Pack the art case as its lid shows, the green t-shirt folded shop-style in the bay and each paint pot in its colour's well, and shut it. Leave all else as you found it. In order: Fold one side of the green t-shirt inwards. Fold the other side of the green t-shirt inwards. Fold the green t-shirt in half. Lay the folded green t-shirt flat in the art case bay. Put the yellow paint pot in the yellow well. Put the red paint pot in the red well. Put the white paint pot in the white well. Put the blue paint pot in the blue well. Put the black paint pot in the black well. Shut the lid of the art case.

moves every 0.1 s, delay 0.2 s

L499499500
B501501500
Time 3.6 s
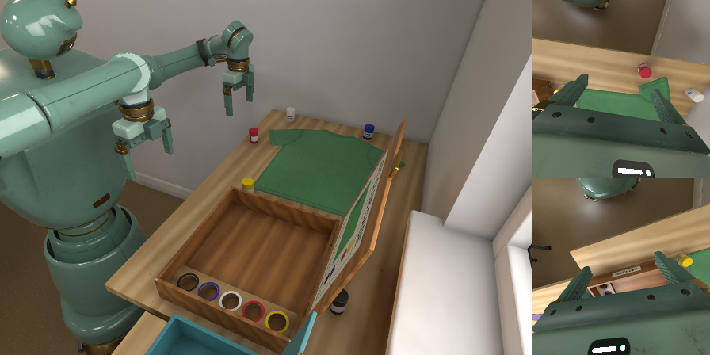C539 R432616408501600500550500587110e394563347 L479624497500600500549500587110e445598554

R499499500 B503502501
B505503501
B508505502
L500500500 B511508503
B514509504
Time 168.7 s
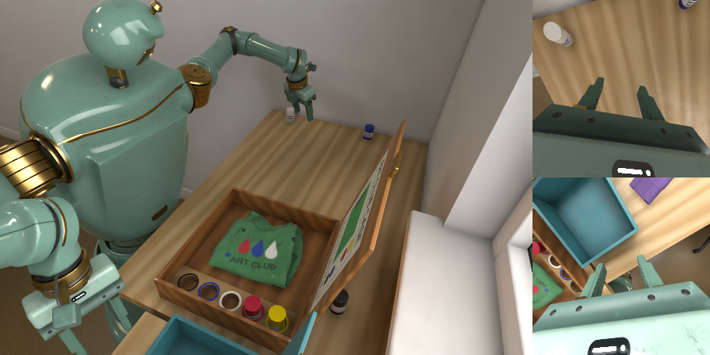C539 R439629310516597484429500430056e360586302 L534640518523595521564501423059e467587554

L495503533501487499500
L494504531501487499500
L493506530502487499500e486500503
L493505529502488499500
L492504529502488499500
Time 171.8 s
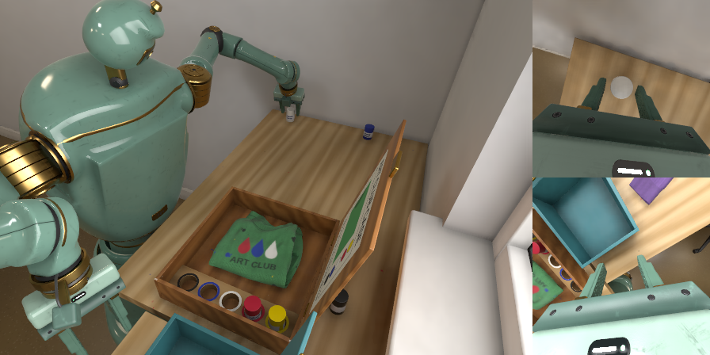C539 R438629310516597484429500430056e360586302 L526658555513592537594500466038e452588556

hold
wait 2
L500490500
L499480499499502500500e494498500
L499477497
L500479495500502500500
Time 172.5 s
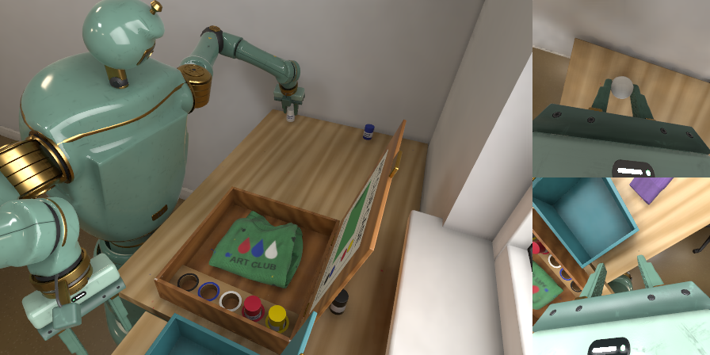C539 R439629310516597484429500430056e360586302 L526654554514592536593500464033e451587556

L500482494500502500500
L500485492500503500500
L502488490500507500500
L505491486500512500500e500504501
L508492480500514500500
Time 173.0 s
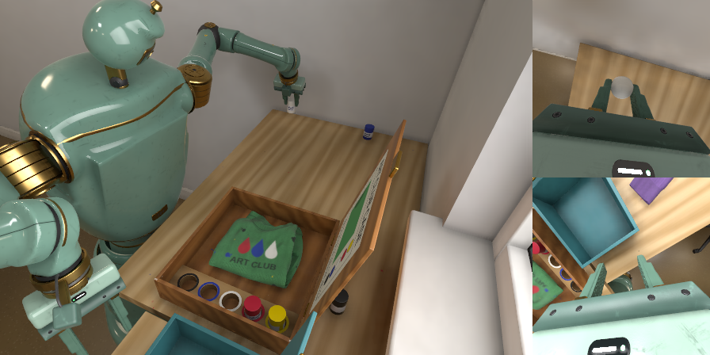C539 R438629310516597484429500430056e360586302 L526645550516592535591500458033e450585556

L510492476500514500500
L513493471500514500500
L516494467500514500500e519505499
L517494464500514500500
L517494461500514499500
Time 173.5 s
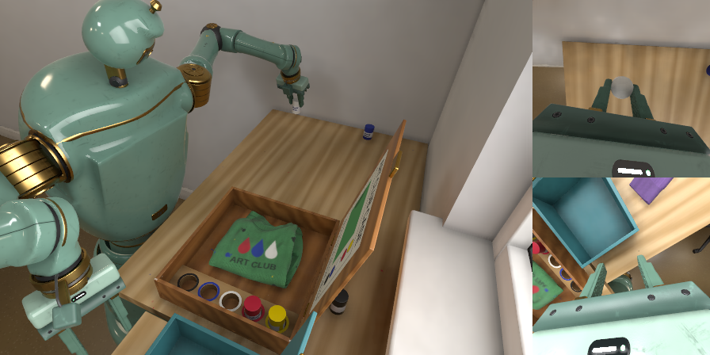C539 R438629310516597484429500430056e360586302 L532641538524592530578500437033e456587556

L517495458500515500500
L516496456500515500500e532509493
L516496456499514500500
L515496456499514500500
L511496457500514500500
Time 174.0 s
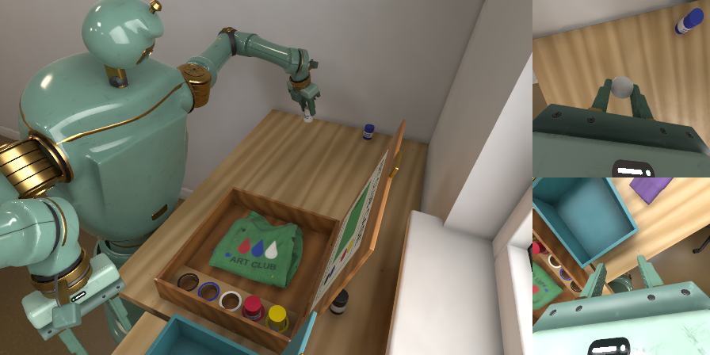C539 R439629310516597483429500430056e360585302 L541639516531592523558501419033e473590552

L508496458500514499500
L504497460499514499500
L501497462499515500500
L497497463500515500500
L493497463500515500500
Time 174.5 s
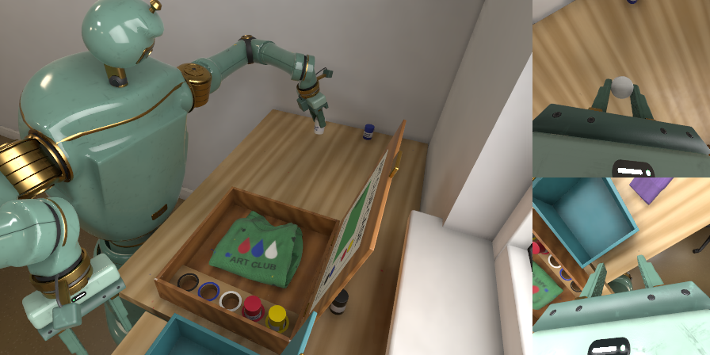C539 R439629310516597483429500430056e360585302 L546637493536592513534500406033e488594545

L491497460500515500500
L491497457499515500500
L490497455499515500500
L488497455500515500500
L488497454500515500500
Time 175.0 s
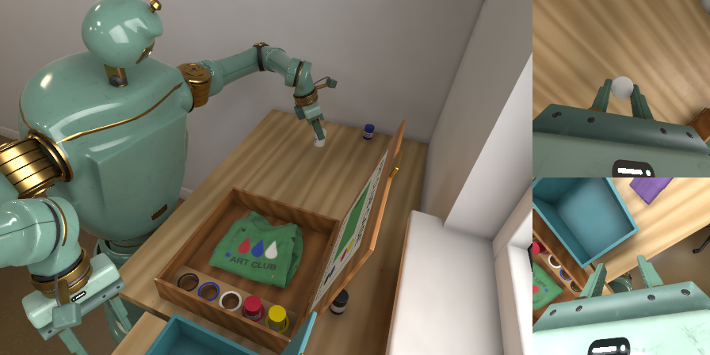C539 R439629310516597483429500430056e360585302 L542636471538592502506500400033e500598536

L487498454499515500500e525505470
L486499452499516500500
L486499451500516500500
L484499451500515500500
L483499452499515500500
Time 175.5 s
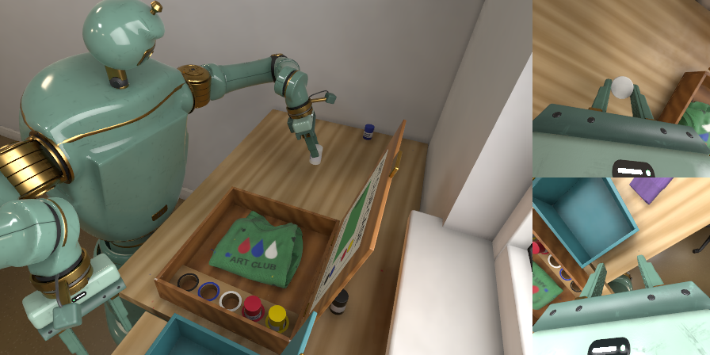C539 R439629310516597483429500430056e360586302 L535635442537592490474501403033e514601518

L482498453499515500500
L482498454499515500500
L482499454500515500500
L482499455500516500500
L482499457499516500500
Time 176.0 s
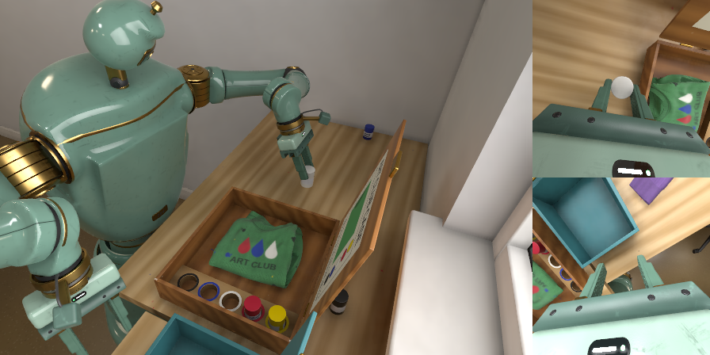C539 R439629310516597483429500430056e360586302 L525635416533592481448501415033e523603495

L481500458499515500500
L480501459499514500500
L480502459499512500500
L477501458499512500500e494509459
L474501458499512500500
